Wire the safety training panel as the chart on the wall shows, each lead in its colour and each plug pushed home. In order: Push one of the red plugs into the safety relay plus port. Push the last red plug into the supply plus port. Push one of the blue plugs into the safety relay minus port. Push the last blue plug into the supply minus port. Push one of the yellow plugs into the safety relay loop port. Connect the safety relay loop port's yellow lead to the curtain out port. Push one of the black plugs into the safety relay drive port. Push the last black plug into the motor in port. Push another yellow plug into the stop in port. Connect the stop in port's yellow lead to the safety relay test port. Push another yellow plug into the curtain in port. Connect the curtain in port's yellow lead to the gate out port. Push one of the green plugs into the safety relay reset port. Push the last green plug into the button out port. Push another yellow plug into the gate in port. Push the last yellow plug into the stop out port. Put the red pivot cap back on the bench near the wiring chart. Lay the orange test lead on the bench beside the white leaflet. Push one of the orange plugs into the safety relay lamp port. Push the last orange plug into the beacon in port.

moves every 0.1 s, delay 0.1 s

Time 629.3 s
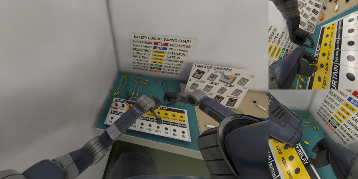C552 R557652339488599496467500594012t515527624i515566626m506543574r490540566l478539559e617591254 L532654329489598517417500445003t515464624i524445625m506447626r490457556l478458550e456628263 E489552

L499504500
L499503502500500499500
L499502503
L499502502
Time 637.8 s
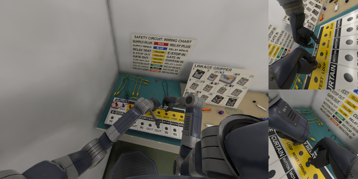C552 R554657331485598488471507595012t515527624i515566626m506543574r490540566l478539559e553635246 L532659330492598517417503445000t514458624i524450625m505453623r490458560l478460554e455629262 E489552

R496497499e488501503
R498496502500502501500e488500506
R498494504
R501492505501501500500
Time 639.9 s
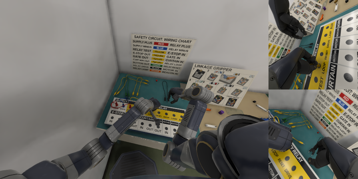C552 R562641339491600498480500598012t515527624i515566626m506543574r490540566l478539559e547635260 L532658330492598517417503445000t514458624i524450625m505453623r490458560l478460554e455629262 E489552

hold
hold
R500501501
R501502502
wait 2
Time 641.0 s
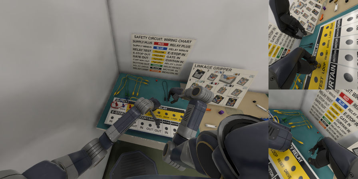C552 R563642340491600498480500598012t515527624i515566626m506543574r490540566l478539559e547635261 L532658330491598516417502445000t514458624i524450625m506453623r490459560l478460554e456629262 E489552

L498510500t501514501i501487501m501482503r500502504l500501504
L498505500t501513501i501485501m501480505r500500502l500500503
L499497500t500506500i500486501m501478507r500500502
L500482499t500502500i499494500
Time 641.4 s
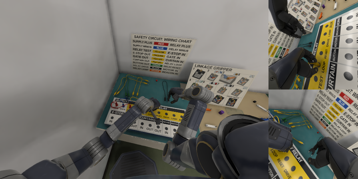C552 R563642339491600498480500598012t515527624i515566626m506543574r490540566l478539559e546635260 L531660329489598514417498445023t515472625i525435625m507435625r490460565l479461559e456628262 E489552

L500470498500499499500i499500500m499500500r500500501
L498475499498494495500i499503500m500505499
L497484501496489491500
L496489504495486490500
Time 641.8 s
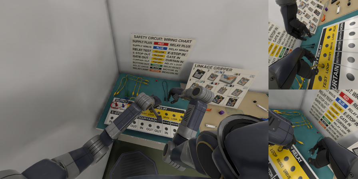C552 R563642339491600498480500598012t515527624i515566626m506543574r490540566l478539559e546635260 L531650329493599511421501439026t515473625i524433625m506432626r490460566l479461559e457627264 E489552

R498500501 L496490507495486489500m500501500
R491498509500496499500 L495491509495487489500
R482496518500493499500 L494491511495487489500
R474496527500492500500 L492491513495486489500
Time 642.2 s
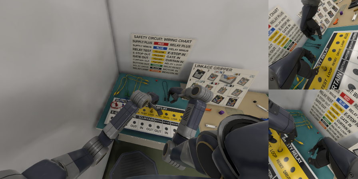C552 R561642341491600498478500597012t515527624i515566626m506543574r490540566l478539559e546634261 L530646332506600504434507426025t515473625i523433625m507433625r490460566l479461559e456628263 E489552

R470500533500493500500 L491490515495486490500
R471513531501494500500 L492490516495487490500
R475528526501494500500 L492490517496487489500
R484539516 L492490517496486489500
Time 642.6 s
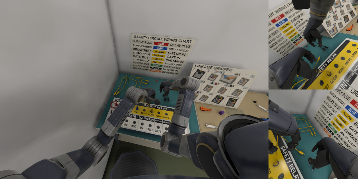C552 R548645356492600496466501594012t515527624i515566626m506543574r490540566l478539559e545632271 L528641340524597499455510411025t515473625i523433625m507433625r490460566l479461559e457627263 E489552

R492543507 L492490516495486489500
R497540502 L493491515496487489500
R499534500 L493493515496487490500
R499526499 L493494513495486490500
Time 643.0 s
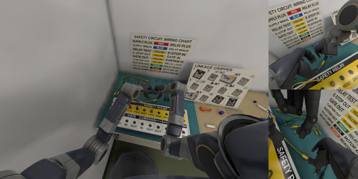C552 R545663360492600496464501593012t515527624i515566626m506543574r490540566l478539559e545634266 L525637347541591499476510403025t515473625i523433625m507433625r490460566l479461559e457627264 E489552

R499517498 L493495511495486489500
R500508498 L494497508495487489500
R500502499 L496498505496487489500
L497500502496486489500
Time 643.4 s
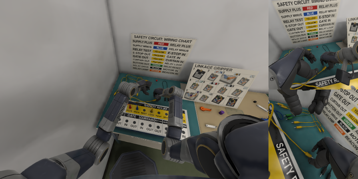C552 R544670360492600497464500593012t515527624i515566626m506543574r490540566l478539559e545634264 L523635352554584501496505400025t515473625i523433625m507433625r490460566l479461559e458627264 E489552

L497501501496487490500
L498501499497493494500
hold
L499499499500499500500
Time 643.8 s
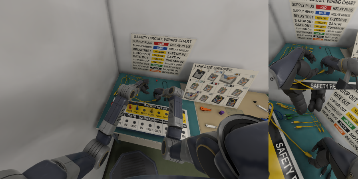C552 R545670360492600497464500593012t515527624i515566626m506543574r490540566l478539559e545634264 L523635354564576507513498401025t515473625i523433625m507433625r490460566l479461559e458628260 E489552

hold
hold
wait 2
R499499498
R498498497
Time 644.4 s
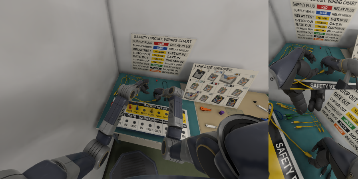C552 R545670360492600497464500593012t515527624i515566626m506543574r490540566l478539559e545634264 L523635354564576507514498401025t515473625i523433625m507433625r490460566l479461559e458628260 E489552

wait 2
R500499499
hold
R501501500
R502504501500502500500
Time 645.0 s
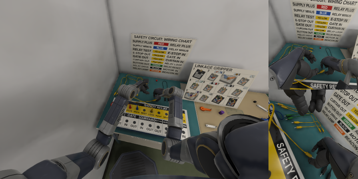C552 R544669359492600497464500593012t515527624i515566626m506543574r490540566l478539559e545634264 L523635354564576507514498401025t515473625i523433625m507433625r490460566l479461559e458628260 E489552

R502506501
R501508500
R500509499
R499509499
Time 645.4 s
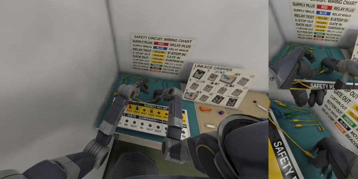C552 R545673360492600497466500594012t515527624i515566626m506543574r490540566l478539559e545634264 L523635354564576507514498401025t515473625i523433625m507433625r490460566l479461559e458628260 E489552

R499507499t500505500i501493500
hold
R500505497t500506500i501494500
Rt500505500i501491499
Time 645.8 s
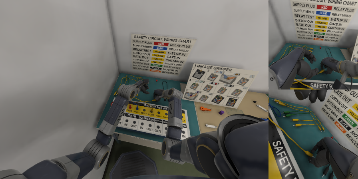C552 R545674361491600498466499594006t515531625i516563627m506543574r490540566l478539559e545634264 L523635354564576507514498401025t515473625i523433625m507433625r490460566l479461559e458628261 E489552

Rt500505500i501491499
Rt500505500i501491499
Rt500503499i501493498 L500499499
Rt500507497i501489496m500500498r500500498l501500499
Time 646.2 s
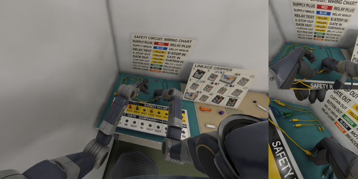C552 R545674361491600498466499594001t515535625i516559627m506543574r490540566l478539559e545634264 L523635354564576507514498401025t515473625i523433625m507433625r490460566l479461559e458628261 E489552

Rt501508497i502487495m501500497r500500497l501500497
Rt501509497i502489496
R500505496t501510497i502488496m500500497r500500497l501500497
Rm500500497r500500497l501501497
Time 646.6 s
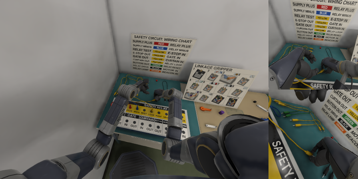C552 R545674361491600498466499594001t515535624i516558626m507543571r490540563l479539557e545634264 L523635354564576507514498401025t515473625i523433625m507433625r490460566l479461559e458628261 E489552

R500501496m500500497
R500493496498500501500m500500497r500500497l500500498
R500481497498501504500m500500497l500500498 L506497498
R501468499498503509500i502489497m500500497r500501497l500500498 L519492495501500500500
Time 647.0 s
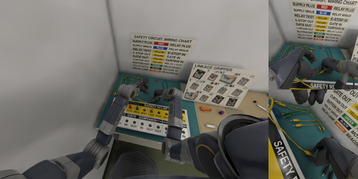C552 R545672360490599496467500594001t515535624i516557626m506543568r490540560l479540554e545634264 L523635354564576507514498401025t515473625i523433625m507433625r490460566l479461559e458628260 E489552

R502464499497504514500 L527490494502500501500
R502466498496505516500m500500497r500501498l500501499 L528491494
R502470498495505516500 L522493495501499500500
R501475497495504516500 L510497496
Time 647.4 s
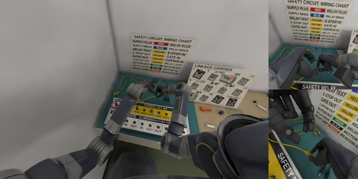C552 R545657360469595493473498596001t515535624i516557626m507544564r490541557l479540552e545633269 L534631352563577509514500401025t515473625i523433625m507433625r490460566l479461559e462626263 E489552

R500480497496504517500m500501499r499501499l500501499
R500485497496505517500
R500490496496505516500
R501495496496505516500r500502499
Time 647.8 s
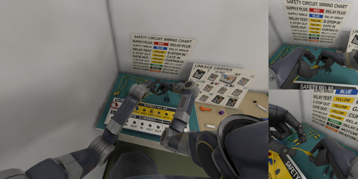C552 R545649359445583490481499598001t515535624i516557626m507545563r490542556l478541551e546632274 L536631351564577509515500401025t515473625i523433625m507433625r490460566l479461559e463626263 E489552

R501498496496504514500
hold
R499499499
hold
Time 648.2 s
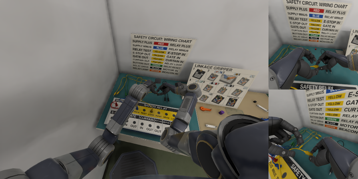C552 R545648358432573490485500599001t515535624i516557626m507545563r490543556l478542551e546632274 L536631351564577509515500401025t515473625i523433625m507433625r490460566l479461559e463626263 E489552

hold
hold
L499505505
L498511510500500499500
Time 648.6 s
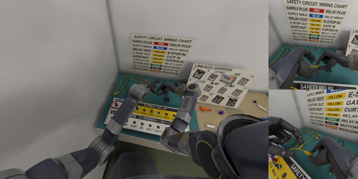C552 R545648358433573490485500599001t515535624i516557626m507545563r490543556l478542551e546632275 L536632353564577509515500401025t515473625i523433625m507433625r490460566l479461559e463626264 E489552

L498514509
L499516506501500499500
L502518502501500499500
L504518500
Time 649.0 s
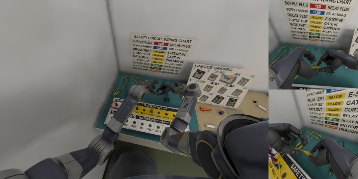C552 R545648358433573490485500599001t515535624i516557626m507545563r490543556l478542551e546632274 L536639356565576510515500401025t515473625i523433625m507433625r490460566l479461559e463626263 E489552

L505515499
L505512499t500495500i500504500m500505500
L504508499t500494500i500505500
L502503499i500505500m500505500
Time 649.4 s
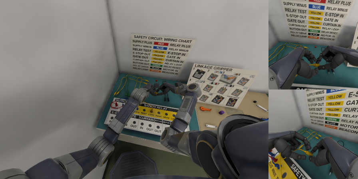C552 R545648358433573490485500599001t515535624i516557626m507545563r490543556l478542551e546632274 L538645356565576510515500401020t515471625i523435625m507436626r490460566l479461559e463626263 E489552

L501500499t500495500i500505500m500505500
Lt500495500i500505500m500505500
Lt500495500i500505500m500506500
Lt500499500i500505500m500506500
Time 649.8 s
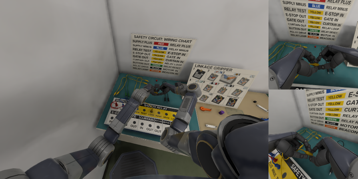C552 R545648358433573490485500599001t515535624i516557627m507545563r490543556l478542551e546632274 L539646356565576510515500401008t515465625i524441626m507443626r490460566l479461559e463626263 E489552

Rt502510497 Li500500499m500506500
Lt500496499i500503499m500502499
Lt501488497i499505499m499504498r500499499l500500499
Lt501484495i499508498m499505496r500500497l500500497
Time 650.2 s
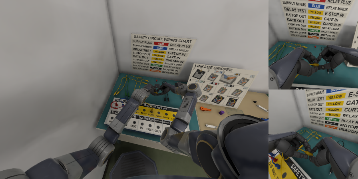C552 R545648358433573490485500599001t515535624i516557626m507545563r490543556l478542551e546632274 L539646356565576510515500401006t515466625i524443625m507446626r490460566l479461559e463626263 E489552

Lt501485495l501500497
Lt501485495i498508497m500505497r500500497
Rt502509498i501490497 Lm500505498r500500497l501499498
Rt501504499i501496499 Ll500500498
Rt500499500i500501500 Lt501485495i498509497r500500497l500500498
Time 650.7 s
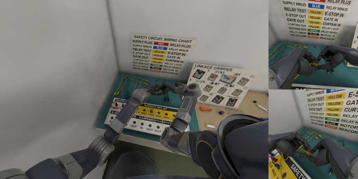C552 R545648358433573490485500599001t516535624i516557626m507545563r490543556l478542551e546632274 L539645356565576510515500401003t515463625i524443626m506447624r491460562l479460556e463626263 E489552

Rt500498500i500502500 Ll500500498
Rt500497500i500503500 Lt502484495r499500497l500499498
Rt500496500i499504500 Lr499499498l500499498
Rt500493500i499508499m500499503r500499502l500499501
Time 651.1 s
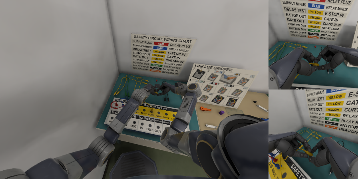C552 R545648358433573490485500599005t515532625i516560627m507545563r490543556l478542551e546632274 L539646356565576510515500401003t515463625i524443626m506447625r490460559l479460553e463626263 E489552

Rt500497500i499506499m500499507r500498506l501498505 Lt501484494i498510496m499506497r500499499l500499498
Rm500500505r500498504l500499504 Lr500499499
Ri500501500m500500503r500497504l501498504 Lt502483494i498511496m500507497
Ri500499500m500500502r500498504l500499504 Lr500499499
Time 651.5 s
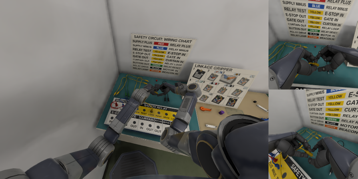C552 R545648358433573490485500599012t515528625i515567626m507544568r490541560l478540554e546632274 L539646356565576510515500401001t514461624i525442626m505449624r490459557l478459551e463626263 E489552

R501497499 Lr500498499
R504494499m500500502l500501503 Lt502484494
R508490500m500500502r500500502l501500502 L497496496501503502500i496512496
R512486501m500500502 L494492492503507506500t502483494m499505497
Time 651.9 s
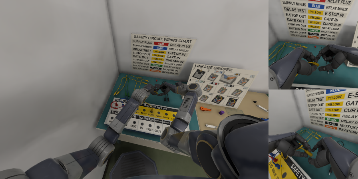C552 R546646358433573490485500599012t515528625i515566626m507543570r490539564l478539559e546631276 L539645356564576509514500401000t515460624i526442626m506450624r490457556l478458551e463626263 E489552

R511488500499505498500m499500502r500501501 L493491487504511509500
R508493498498512496500m499500502r500501501 L494492482505513510500
R510497495497516494500m500500502 L494493477505513511500
R516497494497517494500 L494493473505513512500
